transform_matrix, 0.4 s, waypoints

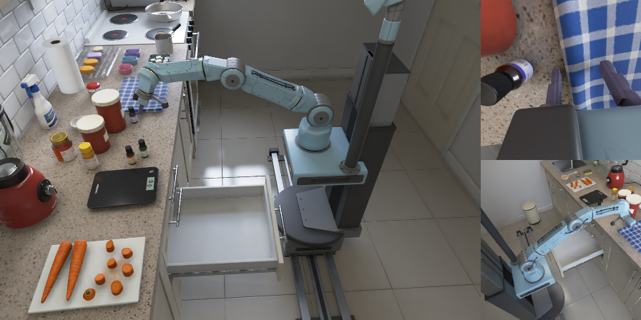R 829 -43 931, 40 -7 -91, 0 -100 7, 54. Base. Camera 460 1219 1763, -4 -74 -67, -100 5 0
matrix: 0.915 0.005 0.404 0.829 0.034 -0.997 -0.066 -0.043 0.403 0.074 -0.912 0.931; gripper: 0.054
base: 0.000 0.000 0.000

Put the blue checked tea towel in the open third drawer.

matrix: 0.914 0.004 0.405 0.830 0.034 -0.997 -0.066 -0.043 0.404 0.074 -0.912 0.921
